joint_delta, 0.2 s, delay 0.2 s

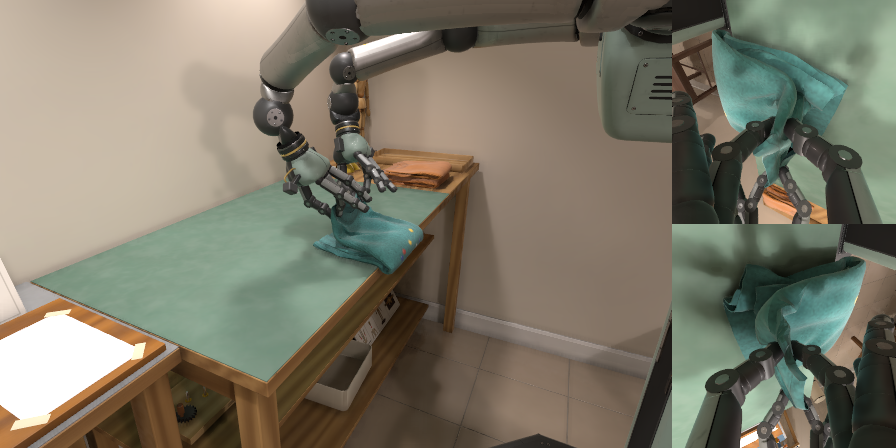R joints 90 12 -113 55 -71 42 -41, 575 -61 915, -35 34 -87, -93 0 37, 0, tips 0 -9 146, 23 84 143, 0 9 149, -23 78 145. L joints 90 13 -114 56 -70 42 -40, 574 63 914, -35 -34 -87, 93 1 -37, 0, tips 0 8 146, 23 -88 141, 0 -10 149, -23 -77 145. Torso joints 776. Base. Camera 157 782 1207, 46 -81 -36, -87 -49 -1

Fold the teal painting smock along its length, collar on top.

R499500500499500500500499t500518491i500505497m500471485r500500500 L499500500499501499500499t500483492i500500500m500528485r500501500 B500500500
